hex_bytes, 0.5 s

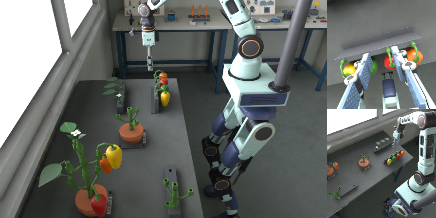R -67 614 1277, 3 100 -1, -6 1 100, 41. Base. Camera 821, 0 58 82, 100 0 0

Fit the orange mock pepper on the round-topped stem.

6FBBBC9BE7F184F819B4D800800800
